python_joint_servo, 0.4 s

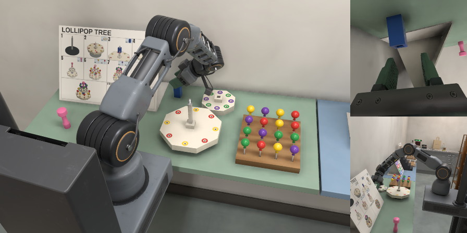R joints 12 59 78 54 68 47, 596 34 90, 2 76 -65, -100 2 0, 46. Torso joints 536. Base. Camera -426 -391 894, 68 30 -67, 35 -94 -6
arm.servo_j([0.202, 1.026, 1.357, 0.943, 1.181, 0.816])
arm.gripper.move(0.046)
torso.move(0.536)
base.move(0.000, 0.000, 0.000)

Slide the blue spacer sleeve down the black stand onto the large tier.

arm.servo_j([0.192, 1.104, 1.273, 0.942, 1.184, 0.823])
